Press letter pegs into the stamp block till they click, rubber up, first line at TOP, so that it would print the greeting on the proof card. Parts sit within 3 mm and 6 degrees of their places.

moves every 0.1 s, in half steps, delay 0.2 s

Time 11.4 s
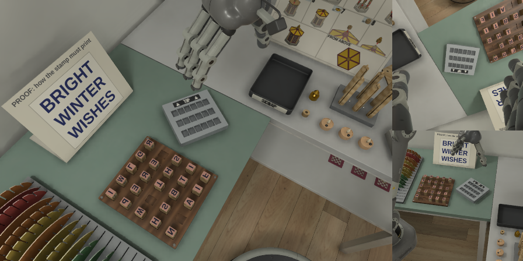C560 R520607358500600500414500449153t500408676i530590678m500590678r470590678e564520271

hold
Ri500503499r500503499
Ri500513494r500513494
Ri500521490r500521490
Ri500528482r500528482
Ri500521485r500521485
Ri500512490r500512490
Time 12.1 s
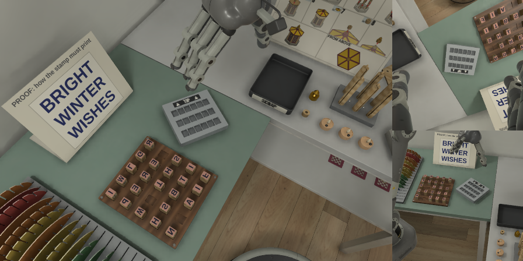C560 R520607358500600500414500449153t500408676i530611668m500590678r470611668e564520271

hold
Ri500508494r500508494
Rt500501500i500507494m500499500r500507494
R499500497500502500500t500509500m500491500
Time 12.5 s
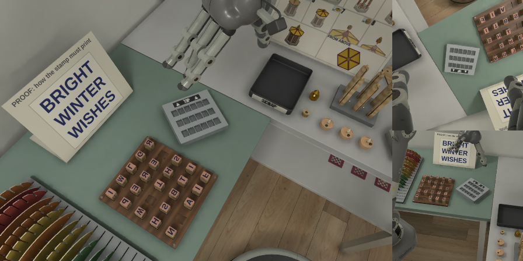C560 R520607358500600500414500449153t500407676i530619662m500590678r470619662e564520271

R495500491500504500500t500512500m500488500
R491504482500510500500t500511500m500489500
R484508472499518502500t500509499m500490499
R479518461499526502500t500508499m500489499
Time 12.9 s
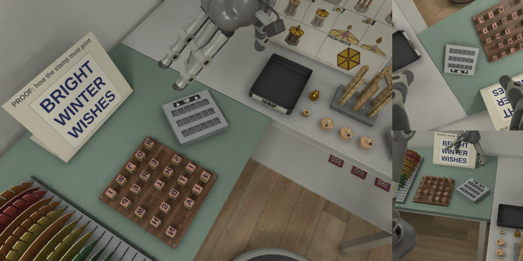C560 R519608356500600500412500453138t500418676i530625657m500579679r470625657e564519269

R472528447499532502500t500507500m500489500
R469538440499534502500t500507500m500488500
R469544440499536502500t500507500m500488500
R469554440498536504500t500507500m500488500
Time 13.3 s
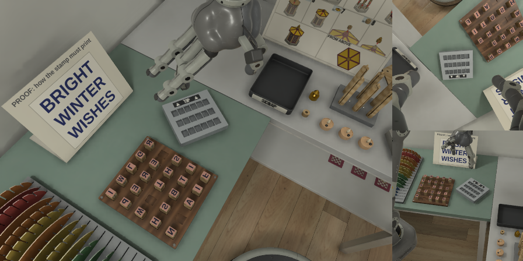C560 R514614345499600500403499475117t500426676i530625657m500566678r470625657e563517264

R468558442500536504500t500508500m500488500
R469564440501536503500t500508500m500488500
R469570440501536503500t500509500m500488500
R469576440500536504500t500510500m500488500
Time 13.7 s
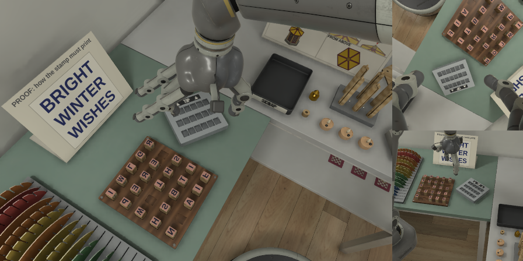C560 R506627332497600500400497503094t500434676i530625657m500552678r470625657e562516260

R469580440500536504500t500510500m500488500
R469586440501534503500t500510500m500488500
R469592440501534503500t500509500m500488500
R471590446501532503500t500511500m500488500
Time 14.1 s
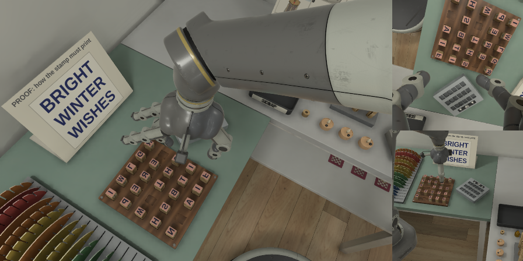C560 R499645319495600502405495530070t500444676i530625657m500538678r470625657e556517259

R477582456501526503500t500511500m500489500
R485570471501518503500t500512500m500495500
R491558482501512503500t500512500m500496500
R495546491t500513500m500498500
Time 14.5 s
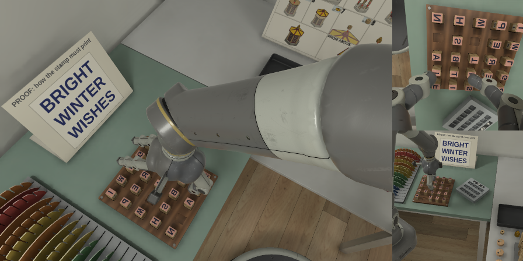C560 R494663309495600503413494549046t500456676i530625657m500525678r470625657e546522260

R499538497t500513499
R500530500
R500522500t500507497i500498501m500488496r500498501
R500510500t500504500i500499500m500499500r500499500
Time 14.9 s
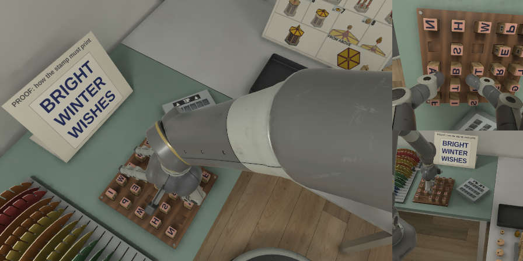C560 R493672308494600504414493551031t500469676i530625657m500524678r470625657e541526263

Rt500505499i500499500m500492498r500499500
Rt500512497i500495505m500485494r500495505
Rt500501500i500502499m500501500r500502499
Rt500499501m500509502
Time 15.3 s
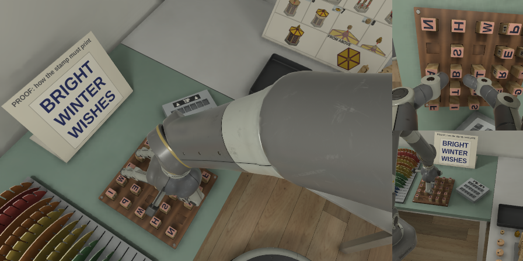C560 R493674308494600504414493551016t500475675i530623658m500515676r470623658e541526264

R500510500t500496502e489506499
R499522502500502500500
R498526504
R499520502m500501501
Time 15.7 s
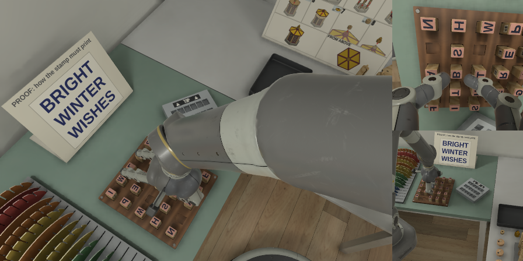C560 R493676308494600504415493552024t500475675i530624657m500522677r470624657e539528264

R500514500
R500508500
hold
R500504500
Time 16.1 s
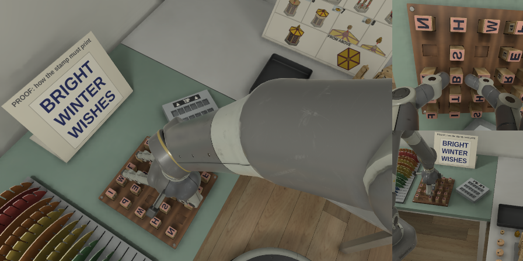C560 R493679308494600504415493552023t500475675i530625657m500521677r470625657e537529266

Rt500503501m500499501
Rt500503499i500499500m500496499r500499500
Rt500511497i500497503m500483494r500497503
R500502500t500518493i500493506m500473488r500493506
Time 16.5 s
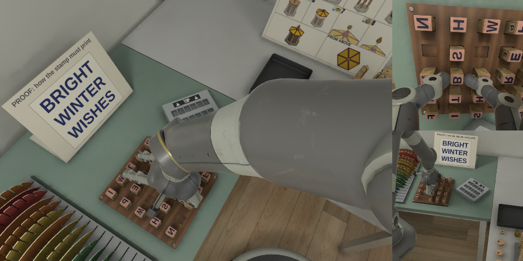C560 R493679308494600504415493552020t500477676i530624657m500520678r470624657e537529266

R500498500t500517493i500492506m500475489r500492506
R500490500t500516494i500492506m500477491r500492506
R500476500t500514495i500492506m500480492r500492506
R500456500t500512496i500492505m500482493r500492505
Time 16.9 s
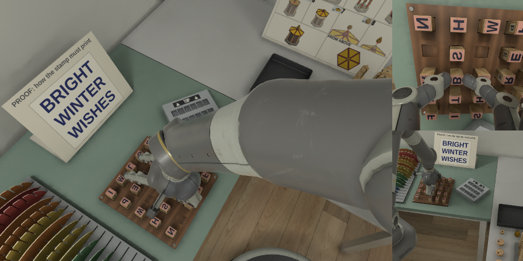C560 R493679308494600504415493552016t500478675i530616664m500517677r470616664e538529265

R501444503t500511496i500492505m500483493r500492505
R506452516500504500500t500510497i500492505m500485494r500492505
R510466534498508499500t500509497i500492505m500486495r500492505
R519482562498514499500i500492505m500487495r500492505
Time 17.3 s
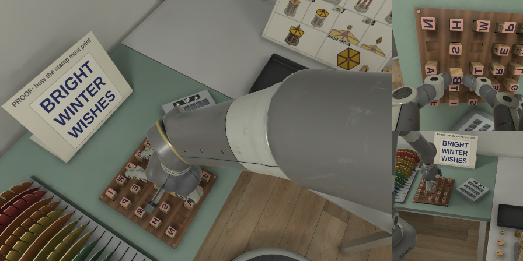C560 R494669310494600504415492553016t500478675i530607670m500518677r470607670e543524262

R526492588500520500500t500508497i500492504m500488495r500492504
R530498599500522500500m500488496
R531500602500522500500m500489496
R531500602500524500500t500507498i500497501r500497501
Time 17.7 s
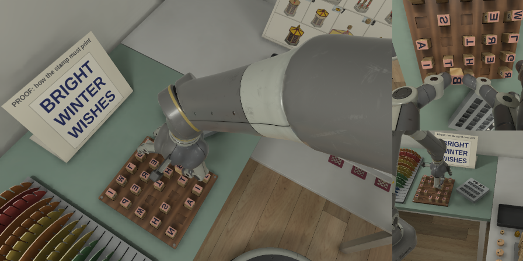C560 R499666327495600504423493564017t500478675i530598675m500518677r470598675e544527268

R530500603502524501500
R530500603502524501500
R531500602500522500500m500490496
R531500602500522500500
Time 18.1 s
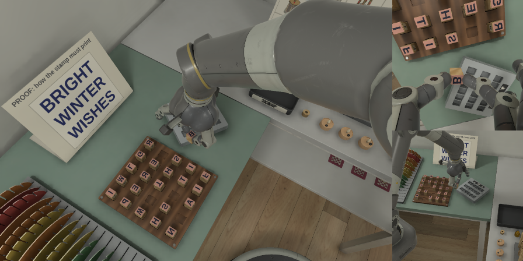C560 R506666350496600505436493577017t500478675i530595676m500518677r470595676e543533279

R531500602502524501500
R530502599502522501500t500506498m500491497
R527504591502520501500
R520506565502516501500
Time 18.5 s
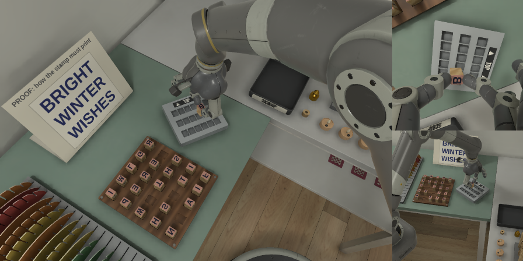C560 R512666372497600505450494587017t500478675i530595676m500518677r470595676e543543291

R512508539502510501500
R503506517
R500506504
R500504500
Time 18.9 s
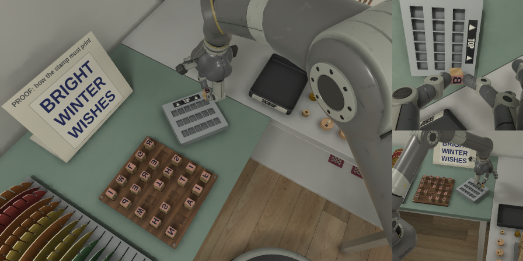C560 R515668382497600506458494590017t500478675i530595676m500518678r470595676e543549297

hold
hold
hold
R498506499504500500500
R500514500508498502500e492496489
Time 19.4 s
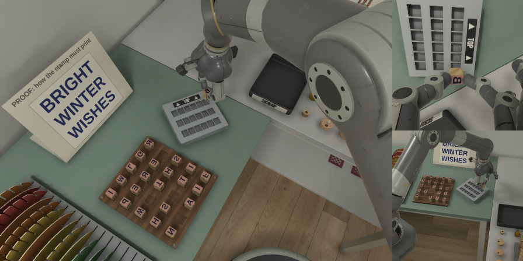C560 R515668382497600506458493590017t500478675i530595676m500518678r470595676e543549297

R501520498
R500522500502500501500
R502520501
R500514500
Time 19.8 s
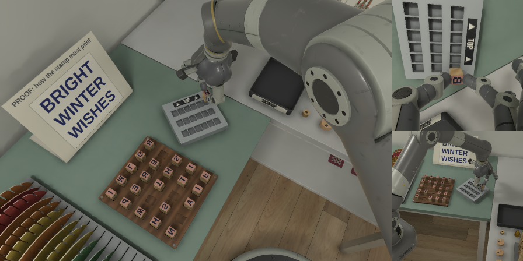C560 R515672382496599510457490590017t500478675i530595676m500518678r470595676e542549297

R500510500
R500510500
R501510498
R501508498
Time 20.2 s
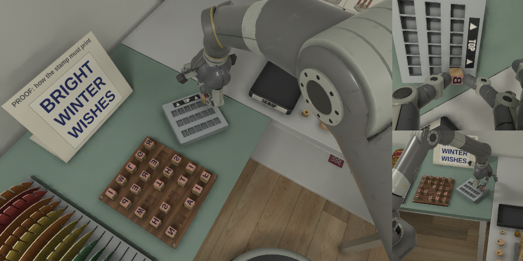C560 R515675383496599510457489590017t500478675i530595676m500518678r470595676e541551298

hold
hold
hold
Rt500503499m500495498
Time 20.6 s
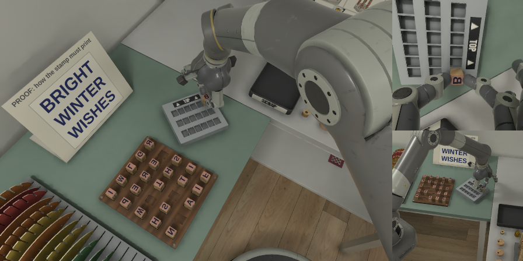C560 R515676382496599510457489590017t500478675i530595676m500518678r470595676e541551298

R500500500t500499500m500499500
R500494500t500498500m500501500
R500488500t500497500m500503500
R499476502496500498500t500496500m500504500
R496470503493500497500t500497500i500502499m500504500r500502499
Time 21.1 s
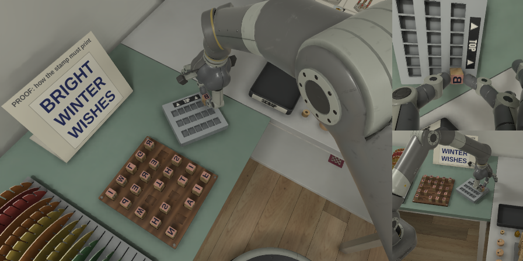C560 R515675382496599510457489590021t500476676i530595676m500520678r470595676e541550297

R497480505i500515492m500503500r500515492
Ri500517491m500502500r500517491
Ri500517490m500502500r500517490
Rt500504500i500519486m500496500r500519486
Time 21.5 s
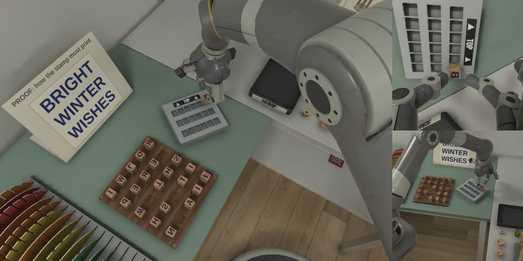C560 R515670383497600507457493590027t500473676i530606671m500524678r470606671e541550297

hold
Rt500504500
Rt500504500m500496500
Rt500504500m500496500
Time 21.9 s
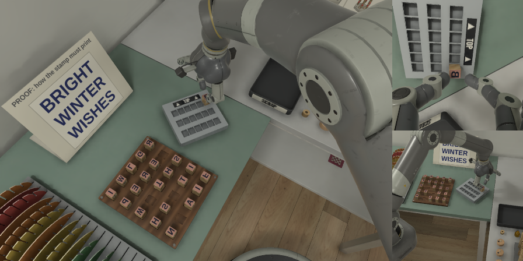C560 R515671383497600507457493590021t500476676i530623658m500520678r470623658e541550297

Rt500504500m500496500
Rt500504500m500496500
Rt500504500m500496500
Rt500504500m500496500
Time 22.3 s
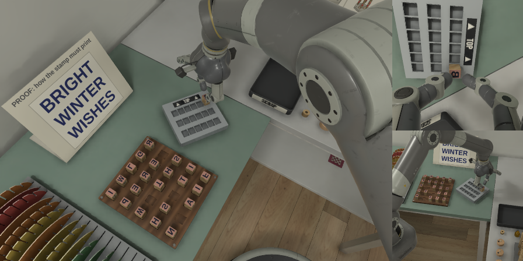C560 R515671383497600507457493590012t500481676i530624657m500516678r470624657e541550297

Rt500504500m500496500
Rt500504500m500495500
Rt500504500
Rt500504500m500495500
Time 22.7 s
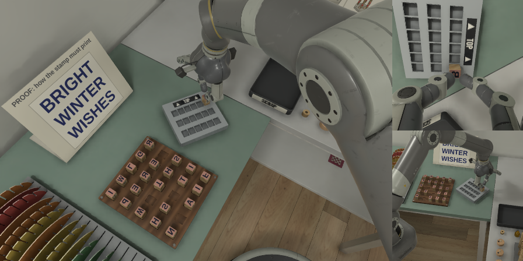C560 R515671383497600507457493590004t500485676i530624657m500512678r470624657e541550297

Rt500504500
Rt500504500
R500504500t500506498i500498502m500490496r500498502
R500508500t500515493i500494505m500476487r500494505
R500512500t500524487i500493506m500463477r500493506
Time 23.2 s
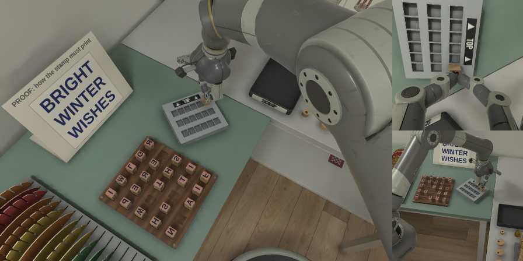C560 R515671383497600507457493590000t500488676i530624657m500509679r470624657e541551298

R500514500t500527485i500492506m500460473r500492506
R498518499i500492506r500492506
R498520499t500525486i500492506m500461474r500492506
R500516500i500492505r500492505
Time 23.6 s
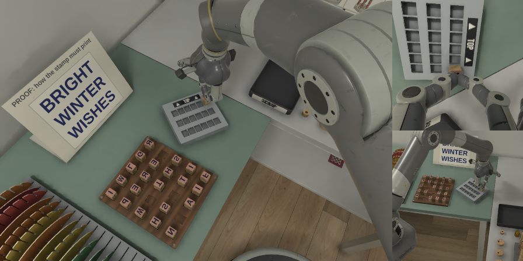C560 R515672383497600507457493590000t500491675i530617663m500507677r470617663e541552298

R499512502i500492505r500492505
Ri500492505r500492505
Ri500492505r500492505
R499510502i500493504r500493504
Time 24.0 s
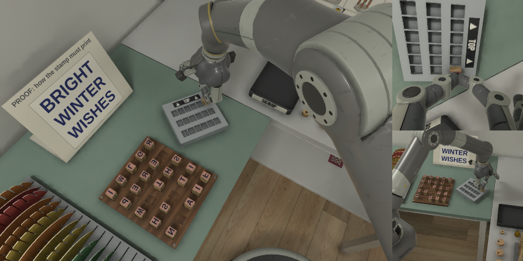C560 R515673383497600506457493590000t500491674i530607670m500507677r470607670e541552299

R499498502t500516491i500502499m500472483r500502499
R498486499t500499498i500515490m500495495r500515490
R493480488500506500500t500488501i500523484m500512500r500523484
R485482471500512500500t500487501i500517488m500514501r500517488
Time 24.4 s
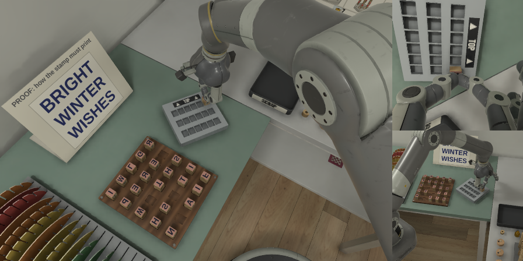C560 R515673383497600506457493590000t500490675i530602673m500507677r470602673e541551298

R473492445500522500500i500511491m500513502r500511491
R463498420500532500500
R458496408500538500500
R455498405500538500500
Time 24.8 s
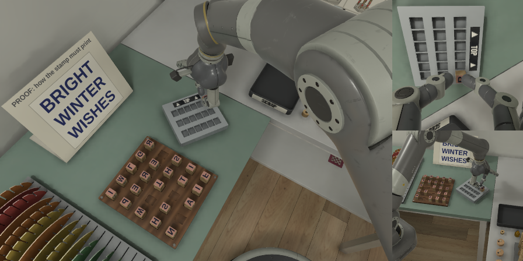C560 R511670374498600507469493595018t500478675i530623659m500519678r470623659e537545289

R457500406500538500500
R456500403498538499500
R456500403498538499500
R457502406498538499500
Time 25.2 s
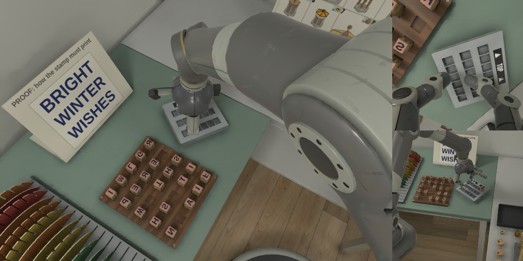C560 R501670353499600508499492600021t500477676i530624657m500521678r470624657e530539274

R456500408498540499500
R455500405498540499500e469496423
R457502406501538498500
R459506414501534498500
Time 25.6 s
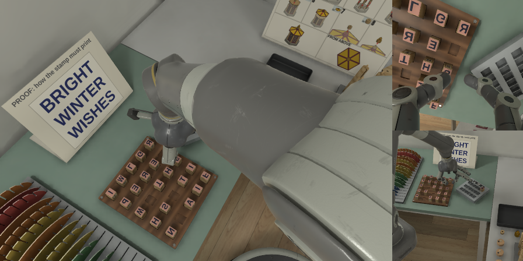C560 R491670332502600507529493595021t500477676i530624657m500521678r470624657e524537258

R471510437498524499500
R483514463498514499500
R493516483500508500500
R498514495
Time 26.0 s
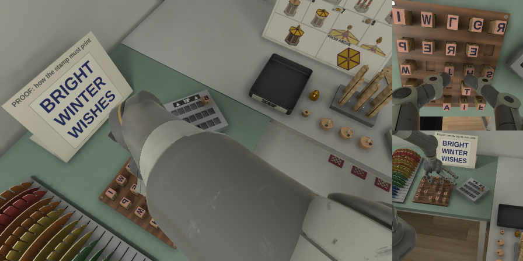C560 R484671316504600506550493586021t500477676i530624657m500521678r470624657e519538247

hold
hold
R500500500
hold
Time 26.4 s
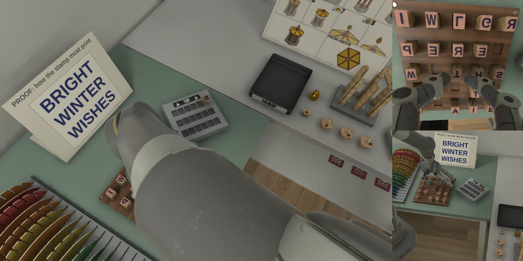C560 R483674314504600506552492585021t500477676i530624657m500521678r470624657e519539247

R502502501
R502514501
R502524501
R501524503
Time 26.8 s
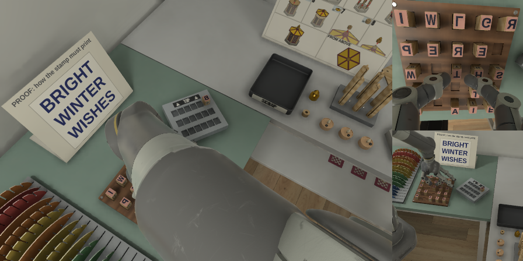C560 R483675314504600506552493585021t500477676i530624657m500521678r470624657e518540247

R502518501
R501512498
R500508500t500504500m500496500
Rt500503499i500499501m500495498r500499501
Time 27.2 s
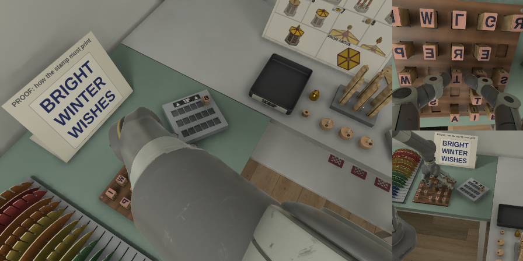C560 R483679314504600506552493585021t500477676i530624657m500520678r470624657e516542248

Rt500512496i500496503m500483493r500496503
Rt500517493i500493506m500474488r500493506
R500498500t500517493i500492506r500492506
R500490500t500517493i500492506m500475489r500492506
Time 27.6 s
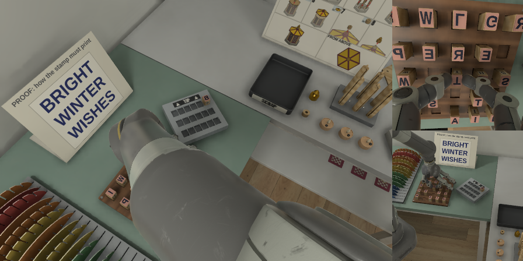C560 R483680315504600506552492585013t500480675i530621659m500516676r470621659e516542249

R500478500i500492506m500476489r500492506
R501458498i500492505r500492505
R502444501498496499500t500516494i500492505m500477490r500492505
R501450512498486499500i500492505m500478491r500492505
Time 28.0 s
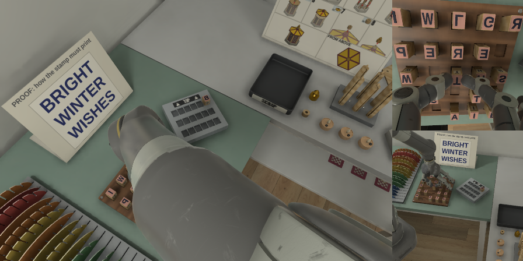C560 R483675314504600506552493585012t500480675i530612667m500515676r470612667e518539247

R503464526500470500500t500515494i500493504m500479491r500493504
R507480546500442500500t500514494i500493504r500493504
R511490565500418500500i500493504m500480491r500493504
R513498575498408499500t500513495i500494503m500481492r500494503
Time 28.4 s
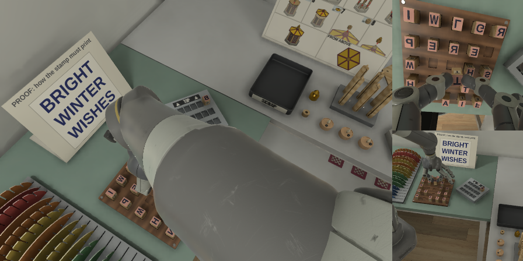C560 R484666320502600507528493596012t500481675i530603672m500516677r470603672e524535251

R511500574500406500500t500512495i500494503r500494503
R510498571499408502500m500482492
R512498572499408502500
R511500574499408502500i500498501m500482493r500498501
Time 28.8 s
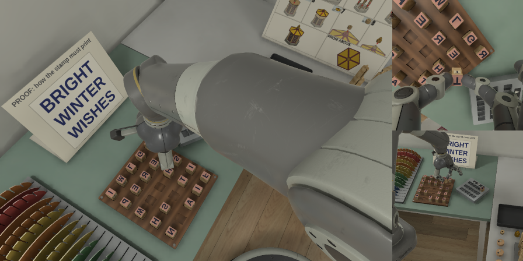C560 R486666336498600506458494591012t500480675i530596675m500516677r470596675e531535268

R511500574500408500500
R510500571502410501500e529524565
R511500570501412503500e528528562
R511500570499412502500
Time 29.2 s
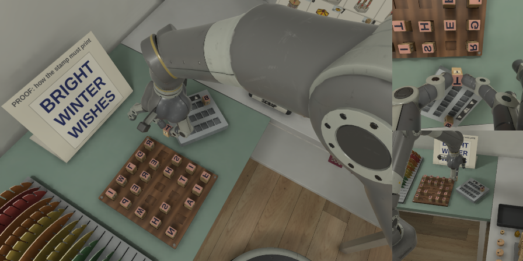C560 R488666352494600503409494542012t500481675i530595676m500516677r470595676e538540284

R510502571500410500500
R509504569500414500500
R506506552501434503500t500511496m500483493
R504508533501460503500
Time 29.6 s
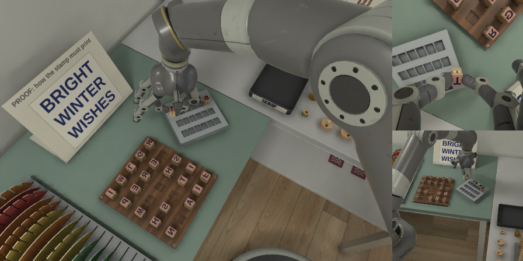C560 R491666368494600498403493475012t500481675i530595676m500516677r470595676e544549298

R502506514502482501500
R500506504
hold
R501502498
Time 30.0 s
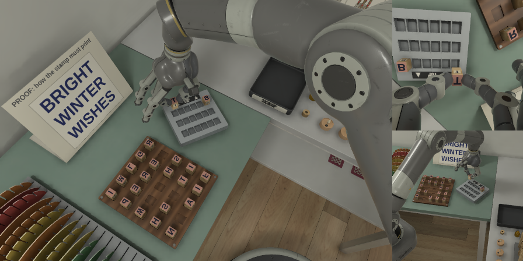C560 R491668372493600497410493457013t500480675i530595676m500516677r470595676e546553302

hold
hold
R502502496
R503506493
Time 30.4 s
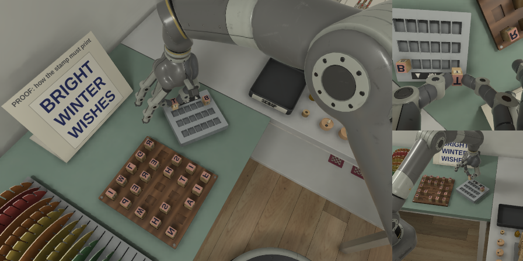C560 R491668372493600497410493458013t500480675i530595676m500516677r470595676e546553302

R503510493
R502512496
R500516500
R500520500
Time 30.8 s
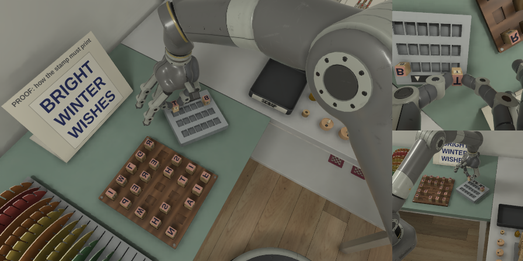C560 R492671371493600497410493458013t500480675i530595676m500516677r470595676e546553302

R500520500
R500514500
R500510500
R500508500
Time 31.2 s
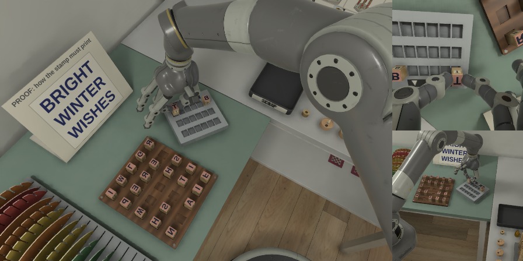C560 R492674371493600497410493458013t500480675i530595676m500516677r470595676e545555303

R500510500
R500508500
hold
R501504498
